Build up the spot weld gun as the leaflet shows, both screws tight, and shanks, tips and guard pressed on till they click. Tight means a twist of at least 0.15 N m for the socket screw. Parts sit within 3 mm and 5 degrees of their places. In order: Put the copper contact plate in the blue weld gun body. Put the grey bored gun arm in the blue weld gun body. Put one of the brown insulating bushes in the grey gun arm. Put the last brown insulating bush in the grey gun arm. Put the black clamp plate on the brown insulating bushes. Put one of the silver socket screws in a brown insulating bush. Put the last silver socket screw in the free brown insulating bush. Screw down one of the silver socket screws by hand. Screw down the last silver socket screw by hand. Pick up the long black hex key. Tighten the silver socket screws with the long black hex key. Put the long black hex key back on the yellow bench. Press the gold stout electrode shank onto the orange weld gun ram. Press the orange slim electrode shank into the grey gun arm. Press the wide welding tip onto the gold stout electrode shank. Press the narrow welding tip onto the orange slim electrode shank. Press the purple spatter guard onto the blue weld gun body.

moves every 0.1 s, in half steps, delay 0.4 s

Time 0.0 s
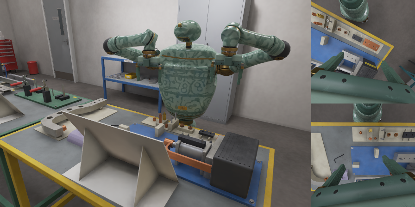C521 R485567509499600499595501469110e429526552 L577560479501600501596499472110e644522499

hold
R501500502
R503500503501500497500
R508502504502502495500 L501498502
R515502506504504492500e500500500
R522504507504506488500e500500500
R527504510507508483500e498504501
R532506512510512480500e496508501
R539504514513514476500e496512499
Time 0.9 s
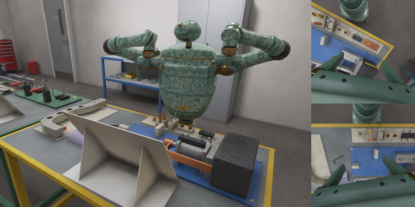C521 R486568509501600501595499468110e429527552 L577560479501600501596499471110e644522499

R545500514515516471500e496512499
R552496516519520468500e492512503
R557490518522524465500e494510502
R562484519525528462500e492516503
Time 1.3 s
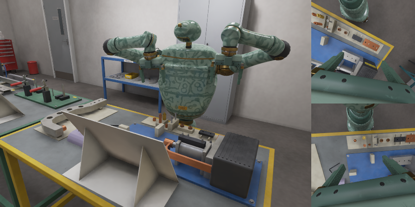C521 R492569511514599506591490461110e429527552 L577560479501600501596499471110e644522499

R567476515530534458500e492516503
R570468512537538455500e492520501 Le500500500
R570454505543542453500e494518500
R567444498551546453500e492522501
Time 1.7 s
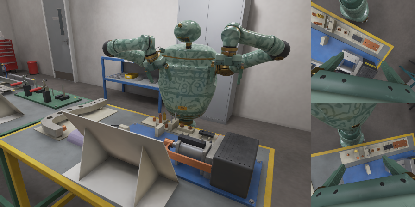C521 R503568515538591515580476445110e428529552 L577560479501600501596499471110e644522499

R561432485557550451500e492518503
R552426473565552450500e491524503
R540422457573554449500e491526503
R528420440582556448500e489524506
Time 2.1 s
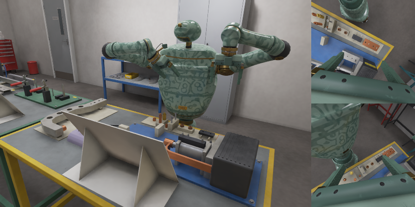C521 R518561517569569522552474418110e427533552 L577560479501600501596499471110e644522499

R512426424588558448500e489524506
R495434406592558449500e490522508
R475446390596560448500e490524508
R454464380596560448500e489522510
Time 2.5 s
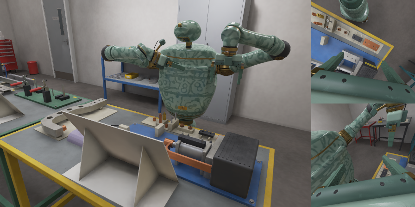C521 R529546511594530515513509401110e425536552 L577560479501600501596499471110e644522499

R433486375596562448500e486520515
R414506380595564450500
R401528390592566455500
R390546409586566462500
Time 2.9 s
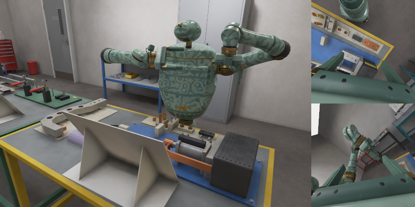C521 R528532491598494480490570429110e424540553 L577560479501600501596499471110e644522499

R387560431580564468500e487504524
R386572457577562471500e486504526
R390582483576558476500e488500525
R396588506573554479500e488500525
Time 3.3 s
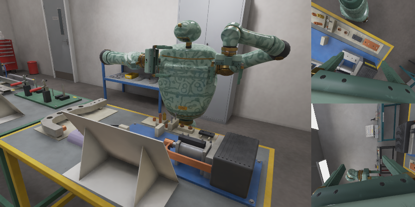C521 R510534466575493434502600492110e421543556 L577560479501600501596499471110e644522499

R407590530572552481500e490498525
R418588550571548486500e491498522
R427580565568542489500e493494522
R436576577565536492500e493494522
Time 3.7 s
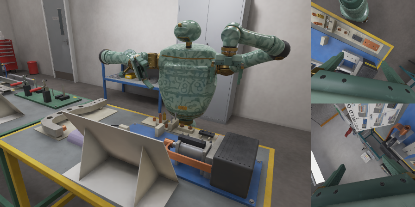C521 R486549457542525413529587540110e419543562 L577560479501600501596499471110e644522499

R445566585562532495500e492498520
R453556590559528499500e493500517
R460544592555524500500e495498517
R466530592549520502500e495496517
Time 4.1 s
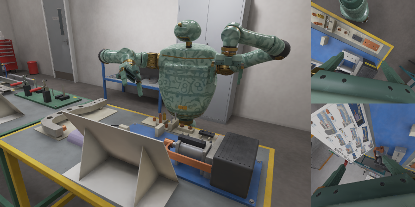C521 R469568468520563425555556562110e416543567 L577560479501600501596499471110e644522499

R470524591546516503500e496496514
R473520581542512505500e496500512
R474510572537510504500e498498511
R477506569532506506500e498498511
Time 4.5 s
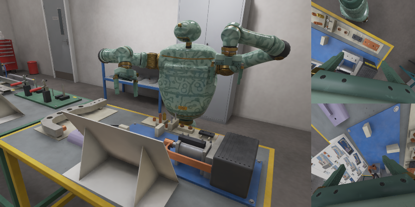C521 R460579486510588453569528567110e415543572 L577560479501600501596499471110e644522499

R481502562527504505500e499496509
R484502552523502505500e498500507
R485498541520502504500e498500507
R486498534517500505500e499500504
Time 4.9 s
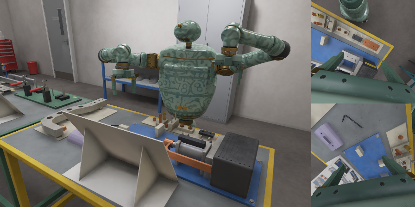C521 R454583502505597478574511566110e414543575 L577560479501600501596499471110e644522499

R490496527512500504500e499498503
R494498519510500503500
R495498510
R498496505
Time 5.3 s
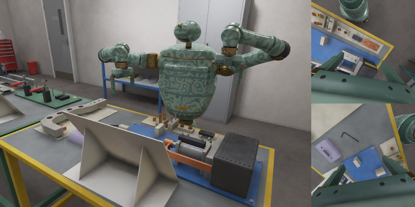C521 R451584512502600493575503566110e413543578 L577560479501600501596499471110e644522499

hold
hold
hold
L500504500500500500476
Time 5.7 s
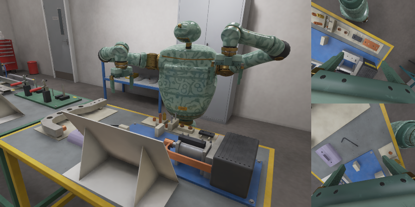C521 R449583515500600498575501567110e413543579 L577560479501600501596499471110e644522499

L506522498500506500500
L513542495500516500500
L522560490500536500500
L524570490500554500500
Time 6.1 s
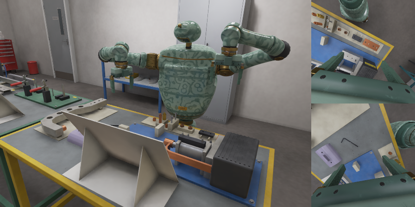C521 R449583516500600498575501567110e413542579 L577560479501600501596499471108e644522499

L520572491500564500500
L516568492500568500500
L516564490500570500500
L516564492500570500500
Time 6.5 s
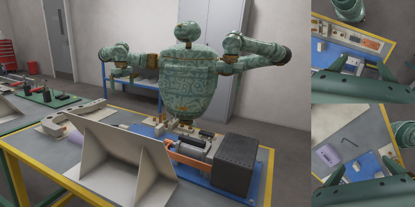C521 R449583516500600498575501567110e413542579 L580570478501600501589499454086e647529498

L517562494500568500500
L517562494498568501500
L514560493498570501500
L514562493500570500500
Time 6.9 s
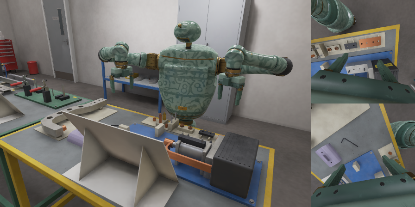C521 R449583516500600498575501566110e413542579 L584585475502600501556500417086e651542496

R500500500 L516564490500570500500
L518566490500568500500
L520566491500564500500
L521564493498556501500
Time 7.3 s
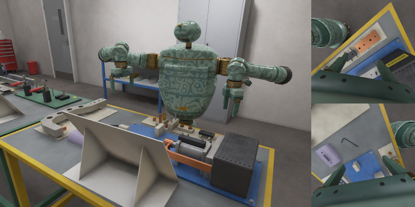C521 R449583516500600498575501566110e413542579 L587598474501600500508499400086e654553498

L517554494498536501500
L511540496498518501500
L506522498
hold
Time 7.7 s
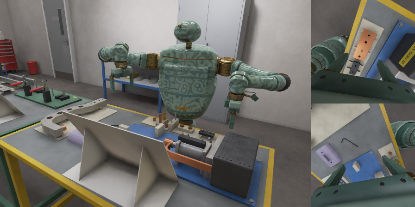C521 R449583516500600498575501566110e413543579 L591612471501600500461500408086e656562500

hold
hold
hold
L501516502
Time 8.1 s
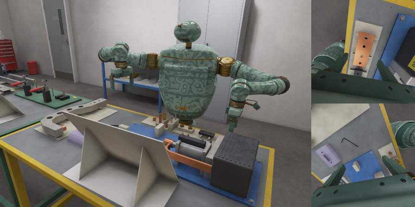C521 R449583516500600498575501566110e413543579 L593620470501600499450499414086e657567502

L503532501
L503534501
L501526502
L499516503
L500508500
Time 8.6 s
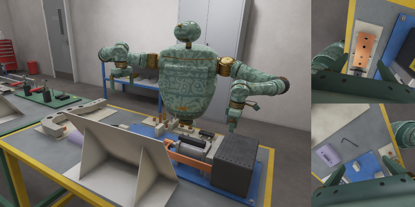C521 R449583516500600498575501567110e413542579 L593622471501600499450499413086e658568503

hold
L501500502
hold
hold
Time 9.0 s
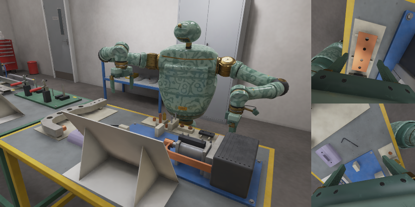C521 R449583516500600498575501567110e413543579 L593627471501600499450499413086e658570503

hold
L500518500
L503534501499500498500
L503534501
L502522499
L500512500
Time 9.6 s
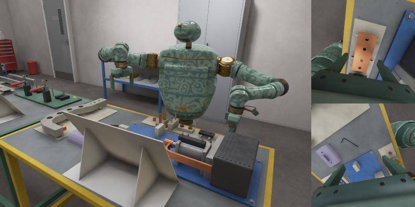C521 R449583516500600498575501566110e413543579 L593627471501600499450499413086e658570503

L498506501
hold
L501502502
hold
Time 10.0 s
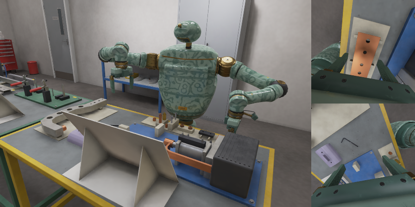C521 R449583516500600498575501567110e413543579 L594634470502600498450499413086e657573504

hold
hold
L500498500500500500460
L500498500500500500460
